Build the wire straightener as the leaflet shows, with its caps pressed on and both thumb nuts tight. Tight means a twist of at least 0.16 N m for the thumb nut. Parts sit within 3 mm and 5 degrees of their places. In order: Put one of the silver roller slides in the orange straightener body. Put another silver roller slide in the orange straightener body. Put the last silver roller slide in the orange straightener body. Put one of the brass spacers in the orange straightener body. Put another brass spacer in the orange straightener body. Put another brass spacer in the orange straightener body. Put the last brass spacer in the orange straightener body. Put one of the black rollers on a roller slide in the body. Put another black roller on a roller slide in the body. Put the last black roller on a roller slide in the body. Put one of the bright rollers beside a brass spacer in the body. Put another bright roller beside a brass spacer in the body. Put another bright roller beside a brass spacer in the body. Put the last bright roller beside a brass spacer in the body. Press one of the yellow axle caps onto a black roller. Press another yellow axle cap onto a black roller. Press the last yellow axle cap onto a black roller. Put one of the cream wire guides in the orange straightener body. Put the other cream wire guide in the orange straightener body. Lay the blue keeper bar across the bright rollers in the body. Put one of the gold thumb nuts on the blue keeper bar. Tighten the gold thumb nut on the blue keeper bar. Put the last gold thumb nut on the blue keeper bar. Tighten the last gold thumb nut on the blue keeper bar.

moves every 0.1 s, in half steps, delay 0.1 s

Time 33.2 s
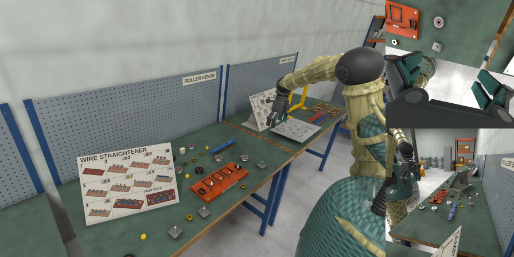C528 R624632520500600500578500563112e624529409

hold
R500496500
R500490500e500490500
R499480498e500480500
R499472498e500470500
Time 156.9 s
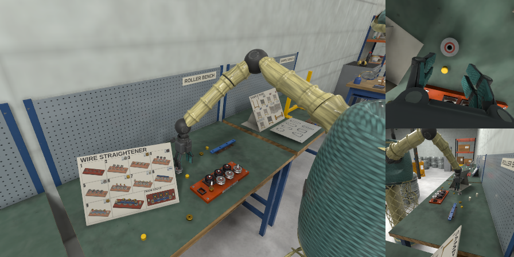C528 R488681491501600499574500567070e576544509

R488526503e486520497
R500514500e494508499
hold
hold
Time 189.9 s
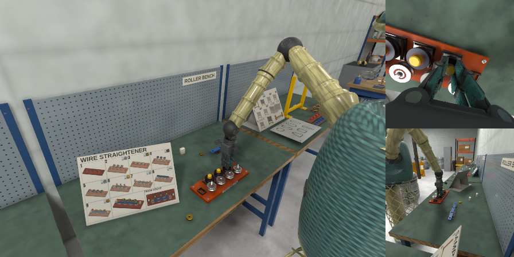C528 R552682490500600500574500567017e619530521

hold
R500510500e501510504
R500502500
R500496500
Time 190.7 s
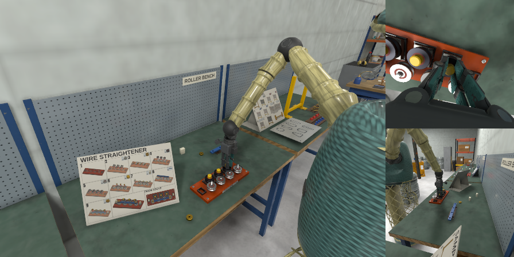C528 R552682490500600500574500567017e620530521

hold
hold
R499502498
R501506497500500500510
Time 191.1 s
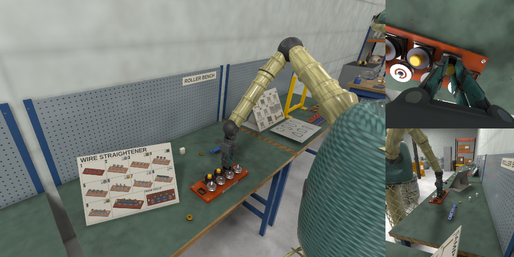C528 R552681491500600500574500567017e621530521

R501504497500500500508
hold
hold
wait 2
R500474500
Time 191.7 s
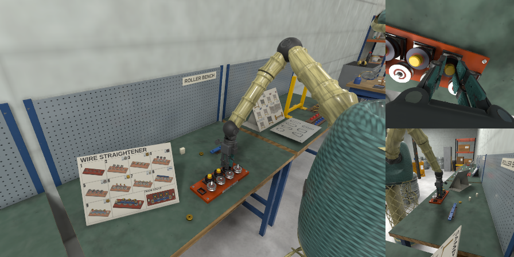C528 R552682490500600500574500567026e620530521

R494450502500502500500e533476495
R470448513500514500500e518482495
R443464527500526500514e485492493
R419486538500534500500e458502492
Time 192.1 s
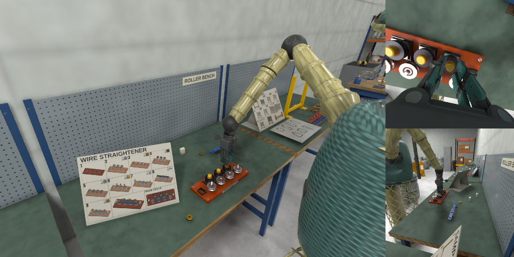C528 R551675491500600500576500565026e624527520

R412502541500536500500e443514495
R413506543500536500500e441518495
R416504543501536502500e439520493
R415504542501536502500e441522492
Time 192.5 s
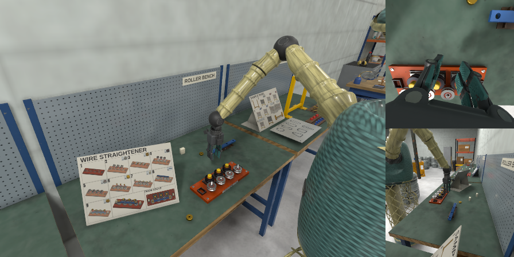C528 R531673501500600499591500541040e613529519

R413504540501536502500e440522490
R415506542501536502500e439526489
R416506543501536502500e438528487
R415506542501536502500e439530486
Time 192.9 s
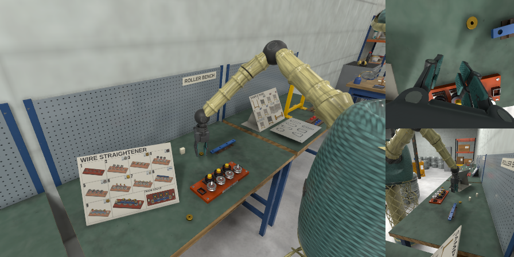C528 R513674510500600499599500514040e599534517

R413506543501536502500e438532484
R413504543503536501500e437534482
R415504542503536501500e439536481
R415506542501536502500e439540479
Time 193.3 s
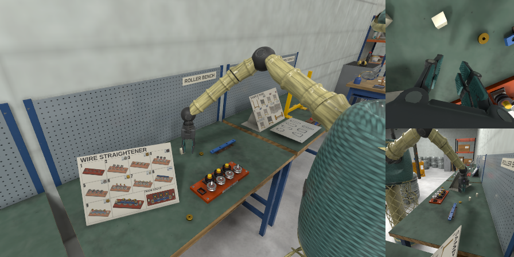C528 R493676520501600499599499486040e586541514

R415506542501536502500e437544475
R415506542502536503500e437548475
R413504543504536502500e436552471
R415504542503534501500
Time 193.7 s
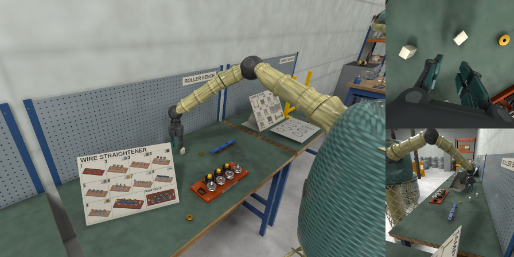C528 R474677529500600499592499460040e572552509

R415506542501534502500
R422512539501534502500
R433518534503530501500
R460524520504516502500
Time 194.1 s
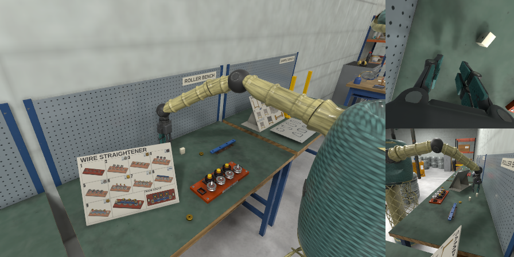C528 R456679538501600499578499437040e556567501

R487526506
R501516502
hold
hold
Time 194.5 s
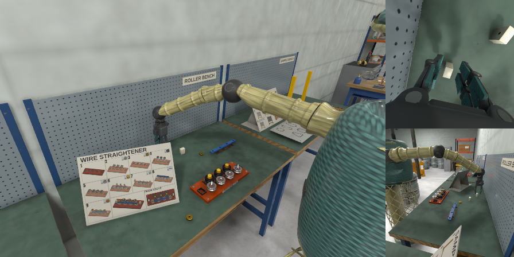C528 R451684541500600500573500432040e551576497

hold
R502498499
hold
hold
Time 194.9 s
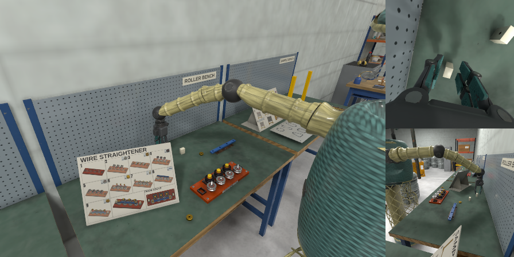C528 R451684540500600500573500432040e551575497

hold
R502516499500502500500
R504532499e501526504
R503534501
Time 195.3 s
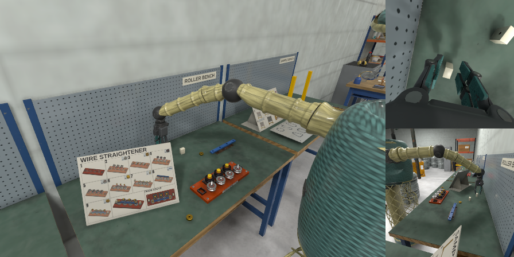C528 R451685541500600500573500431040e551576497

R501524502
R500512500
hold
hold
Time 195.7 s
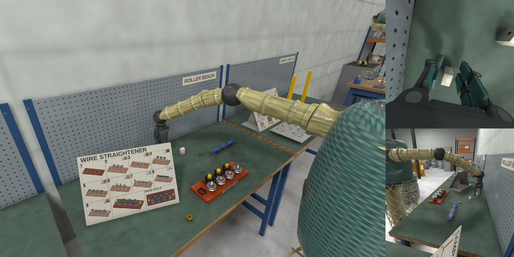C528 R452691541500600500573500431040e551581497

R502500499500500500472
hold
hold
hold
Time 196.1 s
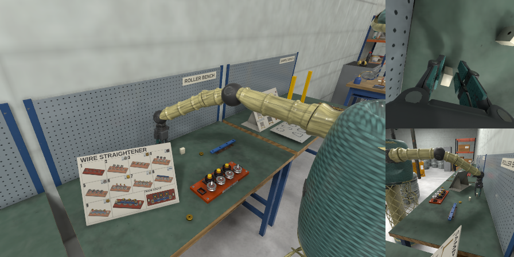C528 R452691541500600500573500431021e551581497

hold
R499498498
hold
R501498497500500500490
R502498499
R500498500
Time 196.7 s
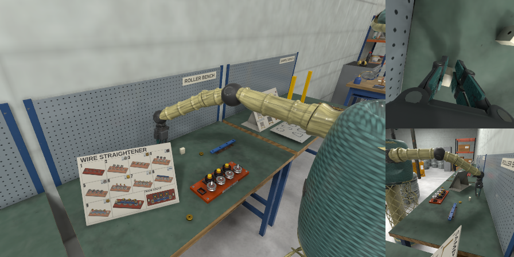C528 R452691541500600500573500431019e551581497

hold
hold
R502474496500498500500
R508448490500494500500
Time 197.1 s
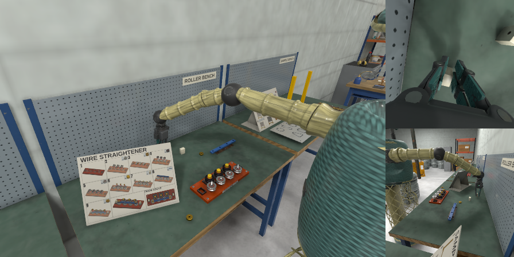C528 R452691541500600500573500431018e551581497

R517430476500482500500
R527430458499470498500
R535440445499464498500e544416521
R544456433499464498500e546422522
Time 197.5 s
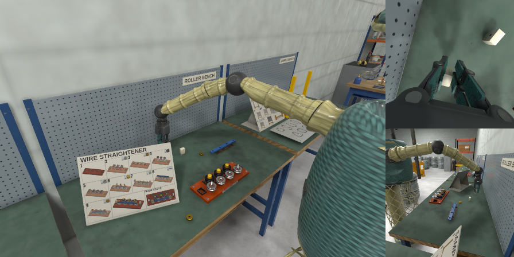C528 R455678536499600500581501441018e556565500

R548472428499464498500e545430516
R550480424499464498500e538438510
R551490422499464498500e536450510
R551494422499464498500e533458509
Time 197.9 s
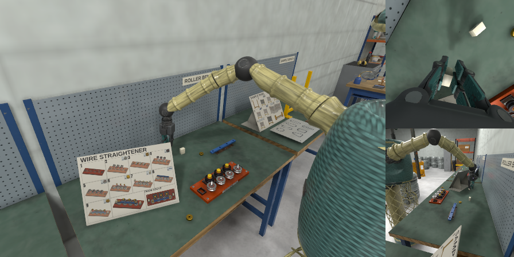C528 R465671521499600501594501465018e566549503

R551498422499464498500
R551500422499464498500
R551500422499464498500e524470503
R551498422499464498500
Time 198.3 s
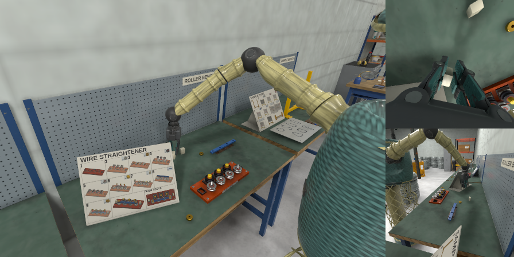C528 R477670504499600501600501492018e572539504

R551498422499466498500
R551498422499466498500e516474499
R551498422499464498500
R552498423499464498500
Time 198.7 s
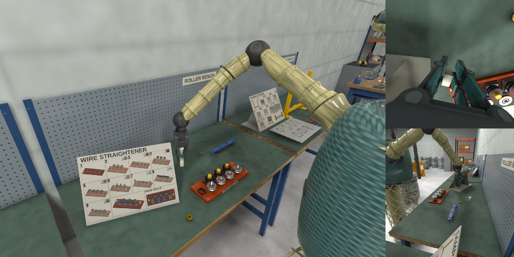C528 R486670489499600501599501515018e576532503

R549498423499464498500e507480493
R549498423499464498500e508484494
R551500422499466498500e503482491
R550500424499466498500
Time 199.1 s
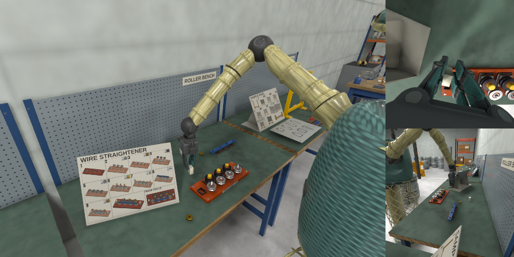C528 R499669470500600501589500545018e578527502

R546506430499468498500
R541514436499472498500e487494487
R525520459499484498500
R510522483
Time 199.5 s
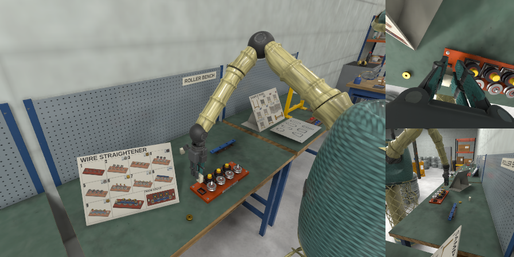C528 R509671454500600501576500565018e576523498

R504516495
hold
hold
hold
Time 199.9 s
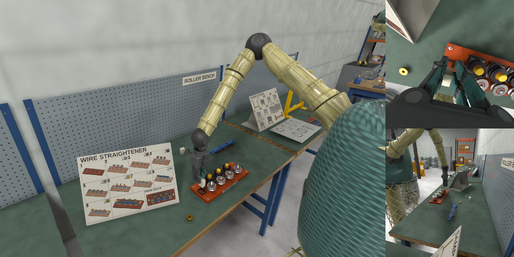C528 R511674452500600500575500566018e574524497

R500500500500498500500
hold
hold
hold
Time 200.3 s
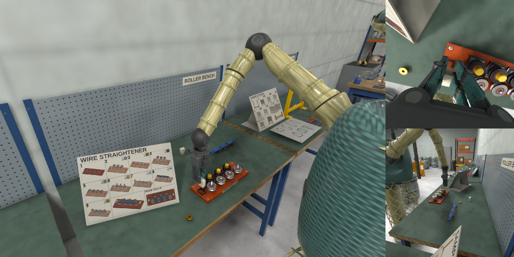C528 R511674452500600500574500567018e574525497

R501528502
R499554503e471532496
R499552503e474530498
R501534502e482520498
